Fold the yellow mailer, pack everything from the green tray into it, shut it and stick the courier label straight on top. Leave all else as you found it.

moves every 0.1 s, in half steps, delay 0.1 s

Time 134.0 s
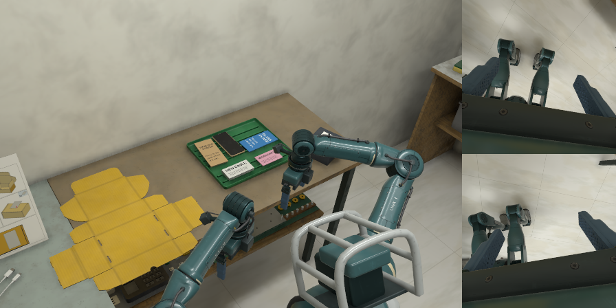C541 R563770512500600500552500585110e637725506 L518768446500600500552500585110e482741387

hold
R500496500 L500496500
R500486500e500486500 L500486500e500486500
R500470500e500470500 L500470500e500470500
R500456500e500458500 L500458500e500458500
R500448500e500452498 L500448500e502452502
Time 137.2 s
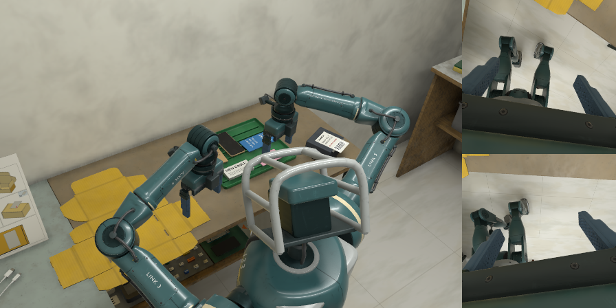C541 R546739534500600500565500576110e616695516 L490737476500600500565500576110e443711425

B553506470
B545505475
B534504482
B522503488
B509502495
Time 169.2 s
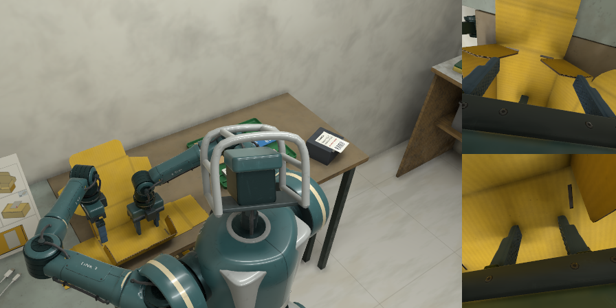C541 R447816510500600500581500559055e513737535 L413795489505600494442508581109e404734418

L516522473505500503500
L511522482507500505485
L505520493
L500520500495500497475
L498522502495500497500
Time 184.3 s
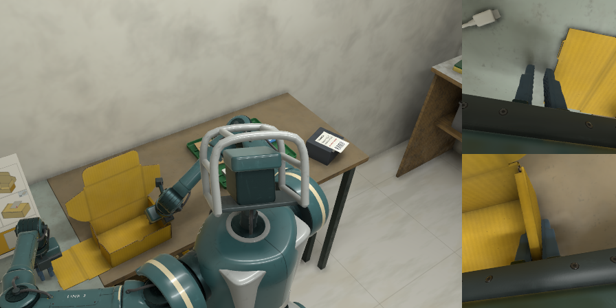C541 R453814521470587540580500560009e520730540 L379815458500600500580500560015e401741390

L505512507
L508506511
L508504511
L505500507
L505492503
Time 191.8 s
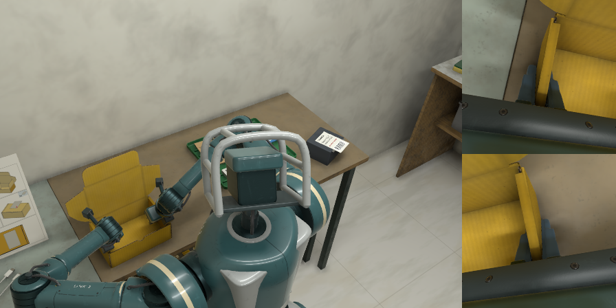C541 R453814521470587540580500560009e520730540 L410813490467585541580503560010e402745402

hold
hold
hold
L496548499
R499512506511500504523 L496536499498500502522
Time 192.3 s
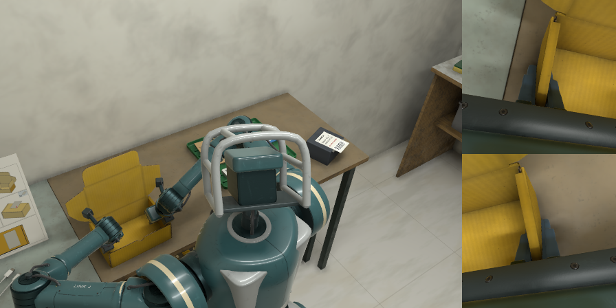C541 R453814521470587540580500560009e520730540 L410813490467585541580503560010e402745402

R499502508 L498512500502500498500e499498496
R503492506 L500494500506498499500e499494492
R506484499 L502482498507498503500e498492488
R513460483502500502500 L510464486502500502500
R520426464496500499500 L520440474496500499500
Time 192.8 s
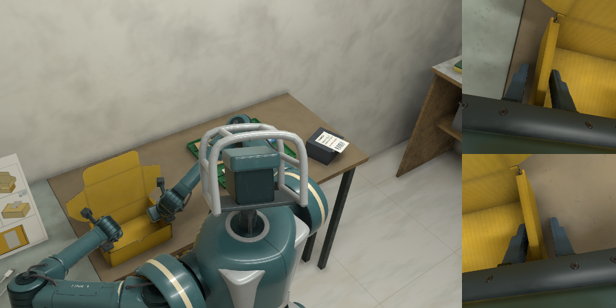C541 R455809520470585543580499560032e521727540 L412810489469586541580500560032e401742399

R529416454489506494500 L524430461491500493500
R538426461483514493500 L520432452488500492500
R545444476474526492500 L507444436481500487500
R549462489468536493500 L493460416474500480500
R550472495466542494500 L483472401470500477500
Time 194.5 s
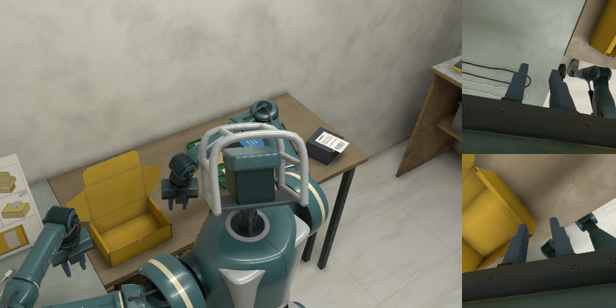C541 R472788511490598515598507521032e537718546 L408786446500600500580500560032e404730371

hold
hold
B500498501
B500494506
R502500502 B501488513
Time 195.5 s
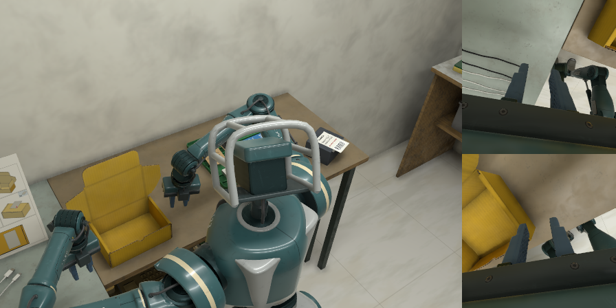C541 R473788515488598514595507531032e533718558 L416786444500600500573500568032e420730369

B503465539
B503465539
B503467537
B503470534
B503474529
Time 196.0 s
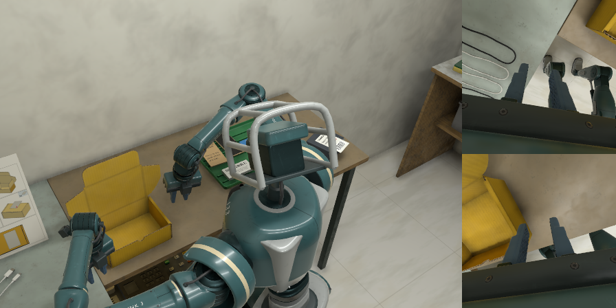C541 R472788521486598512590507544032e526719571 L426786442500600500563500578032e440730368

B502478524
B501484518
B501490511
hold
hold
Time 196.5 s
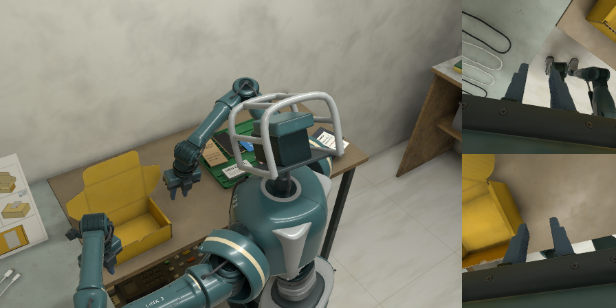C541 R472788523485598512587507549032e522719577 L430786442500600500558500581032e449730369

hold
hold
hold
R527498518495528497500
R557496537489558496500
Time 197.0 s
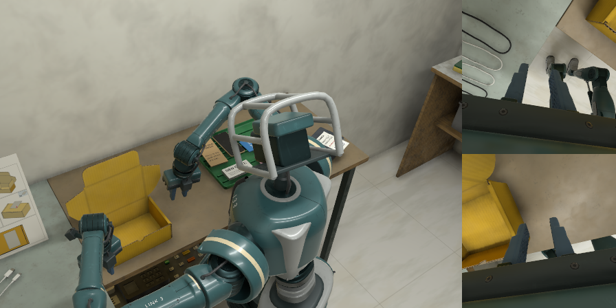C541 R474788524487599512590507542032e524719578 L429787442500600500558500581032e449730369

R571498545487570496500
R570500543487570494500
R568502541487570494500
R567504545487570494540e587510534
R567506557487566494540e600510529
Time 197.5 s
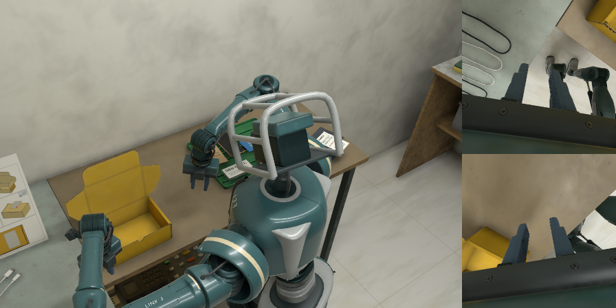C541 R492788536497600504597504478033e545721588 L429786442500600500558500581032e449730369

R565506570489558496540
R563506584490542500540
R562508597492526503540
R561514607493518505500
R558518614495516505500
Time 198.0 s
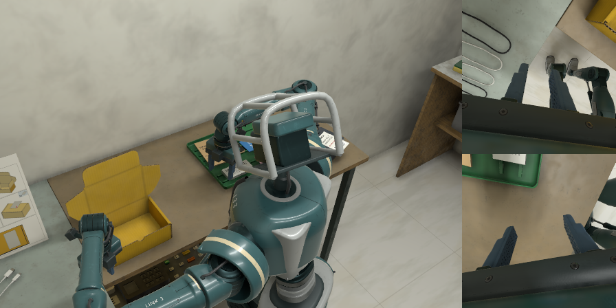C541 R509790560495600495583501445079e581729591 L430786442500600500558500581032e449730369

R557516616495516505500
R557512616495516505500
R555512618493516505500
R555514620493516505500
R557514616495516505500
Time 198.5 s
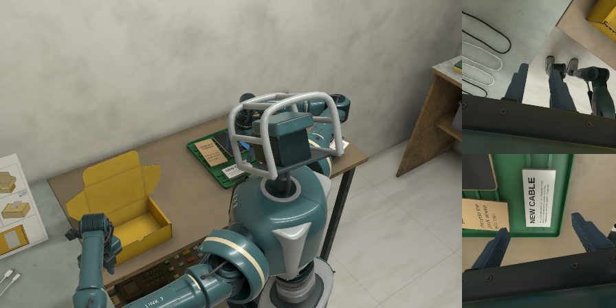C541 R524794591489599490574501433092e604735583 L429786442500600500558500581032e449730369

R556512612495518505500e527510481
R558512614495518505500e514510489
R561516619495516505500e502506498
R559516618495516505500
R551514607495516505500
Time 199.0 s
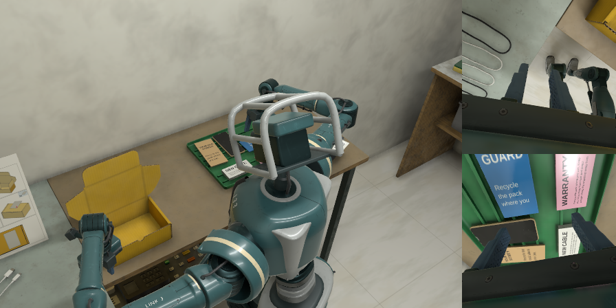C541 R541797622482597486562500422092e607736581 L429786442500600500558500581032e449730369

R529510564
R508504523500504502500
hold
hold
hold
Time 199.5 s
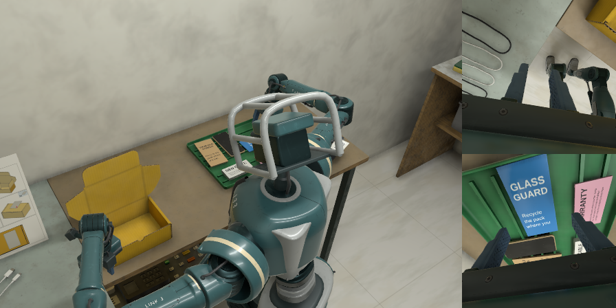C541 R544799630479597485558500419092e605735582 L429786442500600500558500581032e449730369

hold
hold
R498498498
hold
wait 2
R498522502508498488503
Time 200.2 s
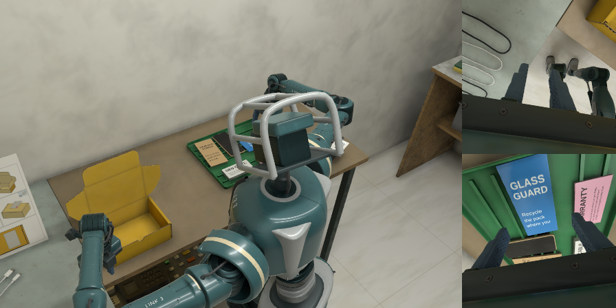C541 R544798630480597486558500419092e605735582 L429786442500600500558500581032e449730369

R497542505516498477500
R495552505520500472500
R495550507518500475496
R497544505511500484500
R497536505
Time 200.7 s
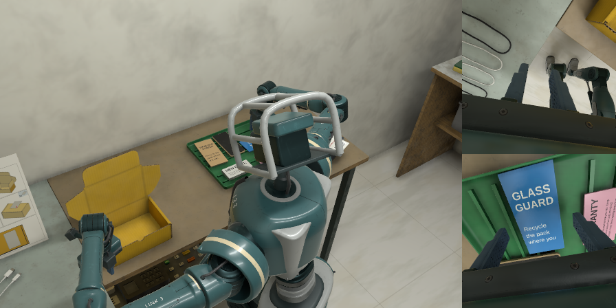C541 R543810631499600499559499419090e598735585 L429786442500600500558500581032e449730369

R498526502
R500516500
hold
R500504500
hold
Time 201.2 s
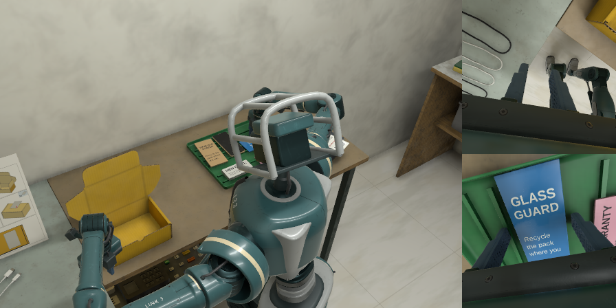C541 R543814632500600500559500419090e597735586 L429786442500600500558500581032e449730369

R500504500500500500473
hold
hold
hold
hold
hold
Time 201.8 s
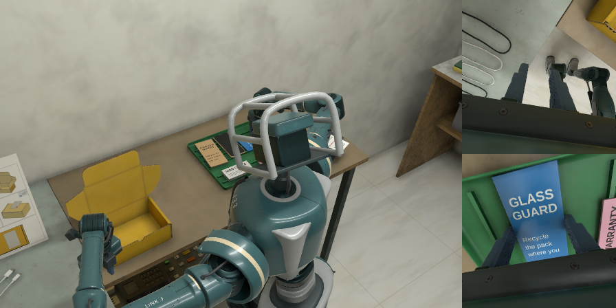C541 R542814632499600501559501419071e597735586 L429787442500600500558500581032e449730369

R502502498
R502494498498500498490
R502482498
R497462494
R494448487
R487438474
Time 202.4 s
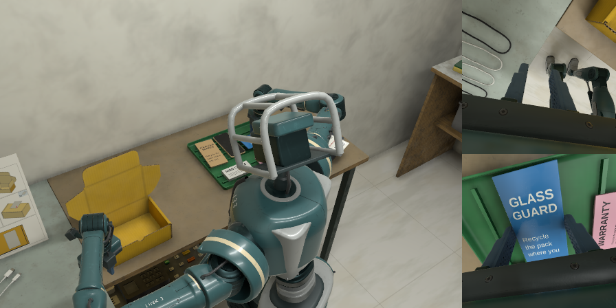C541 R542807631500600500559500419071e599735585 L429786442500600500558500581032e449730369

R482440465
R485462474
hold
R500500498
hold
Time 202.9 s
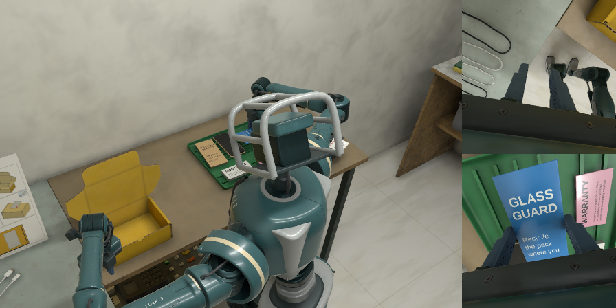C541 R539799626500600500559500419071e601734584 L429786442500600500558500581032e449730369

R497498492
R472494454
R446490412
R437486393500498500500
R438486391
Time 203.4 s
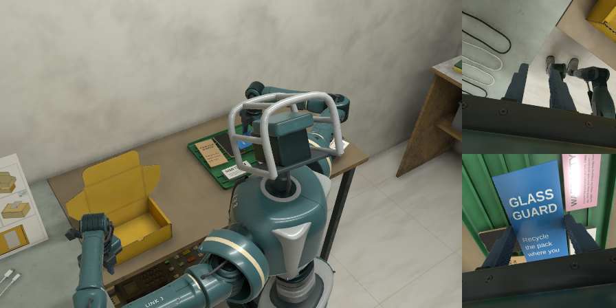C541 R530797610500600500559500419071e600734584 L429786442500600500558500581032e449730369

R438488391
R436490389
R435490381
R432490376
R431490382
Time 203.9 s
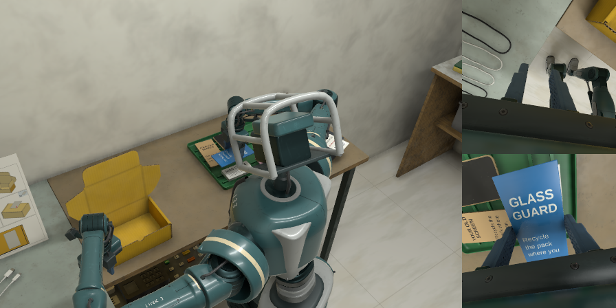C541 R513794579500600500559500420071e587733589 L429786442500600500558500581032e449730369

R428488387e393460517
R428488389e384450510
R426486391e376460499
R425494393
R422498400498498500500
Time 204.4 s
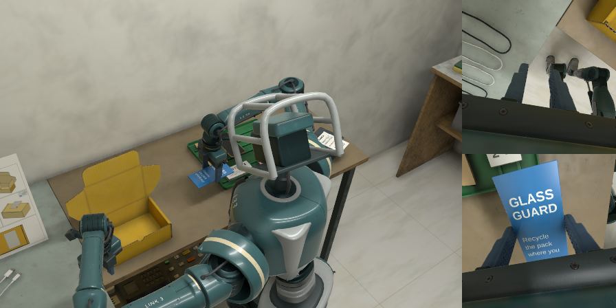C541 R493791550500600500560500420071e555724591 L429786442500600500558500581032e449730369

R415500407
R408500413
R400502416e380494442
R396504417
R397504419
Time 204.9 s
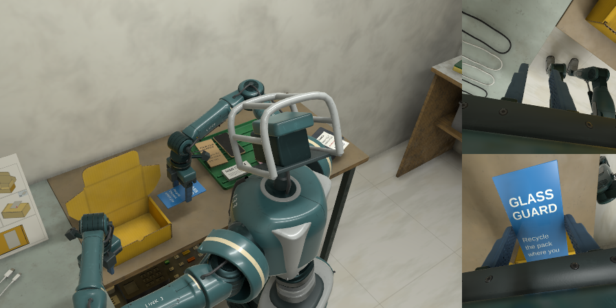C541 R469792526501600500560499420071e522723577 L429786442500600500558500581032e449730369

R399504420
R400506424
R400508428
R410508437
R424508446
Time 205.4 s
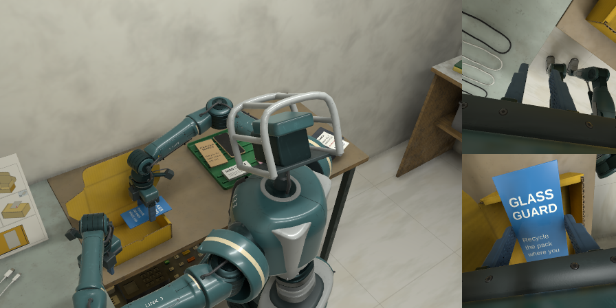C541 R443793505501600499560499420071e499727553 L429787442500600500558500581032e449730369

R456506469
R483502493
hold
R499500504
hold
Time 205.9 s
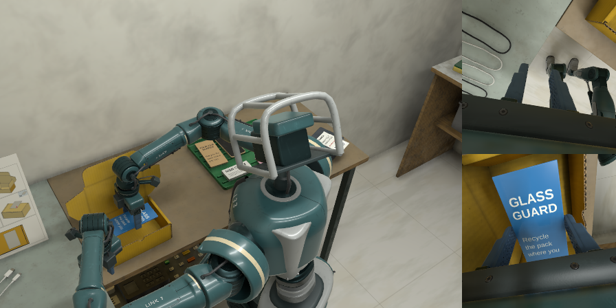C541 R437794502500600499560499420071e496728547 L429786442500600500558500581032e449730369

hold
R497536496
R493570493
R495584497
R499572504
R503556504
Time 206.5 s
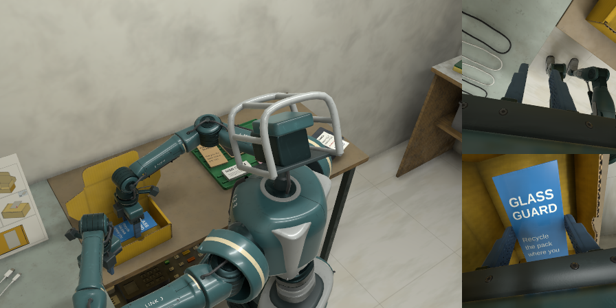C541 R436808501500600499560499420071e495737545 L429787442500600500558500581032e449730369

R500538502
R500526502
R498516500
R498506500
R498502500500500500514
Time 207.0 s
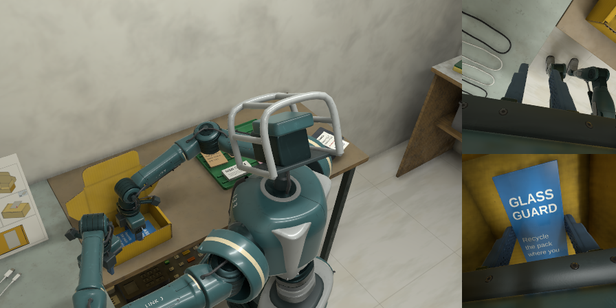C541 R436816501500600500560500420071e495741544 L430786442500600500558500581032e449730369

R500502500500500500511
hold
hold
R503496504
R512462512
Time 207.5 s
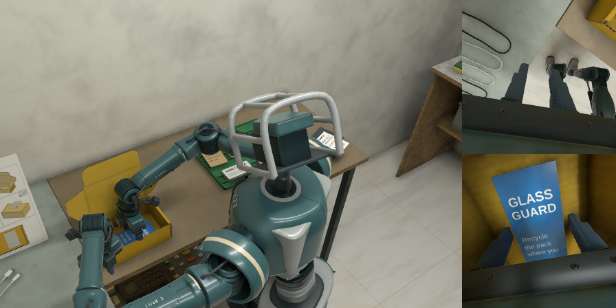C541 R436816501500600500560500420082e495740544 L430786442500600500558500581032e449730369

R524422520
R528404523
R533412527e524440543
R552432544
R577454560
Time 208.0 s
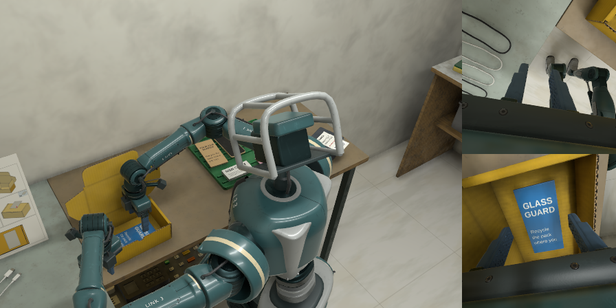C541 R443796507499600500560500420082e502726557 L429787442500600500558500581032e449730369

R596474571
R603486578
R603494581
R602496586
R599498590
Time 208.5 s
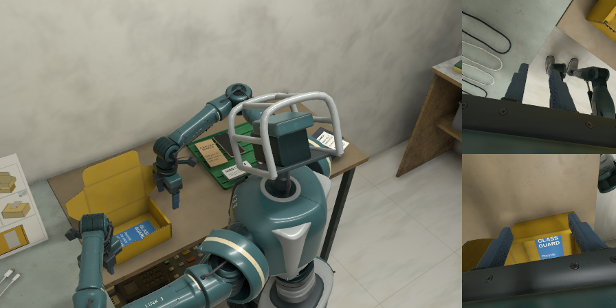C541 R469791527499600500560500420082e526723580 L429786442500600500558500581032e449730369

R593498593500504498496e622498558
R580502600500528502500e626500545
R566506608501552508500
R557510618502566510500
R554510627504570510500
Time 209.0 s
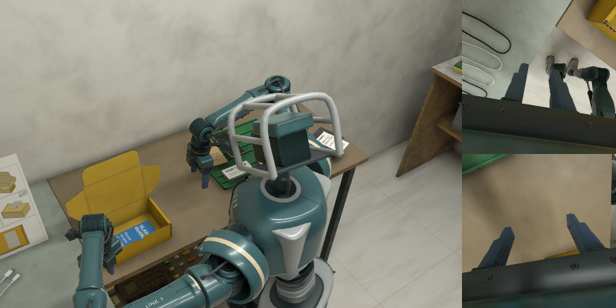C541 R490791554495600500538502407078e561725591 L429787442500600500558500581032e449730369

R551516627504572510500
R546520626504572511500
R542518625502572512500
R540514625502572512500
R538510627504572511500
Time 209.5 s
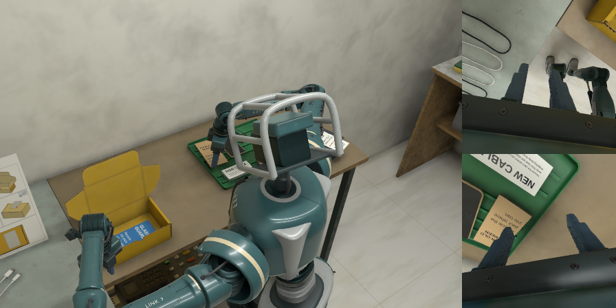C541 R503795588487599508472504404078e586731590 L429786442500600500558500581032e449730369

R539510629504572511500
R539508629504572511500
R537508619502566512500
R525506575501542508500
hold
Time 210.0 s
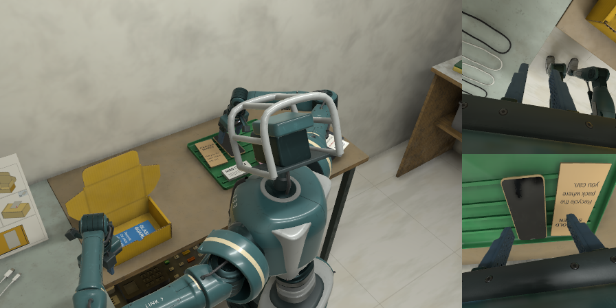C541 R514798620486597519420500440078e592733588 L429786442500600500558500581032e449730369

hold
hold
hold
hold
R502522500490500492505e479492508
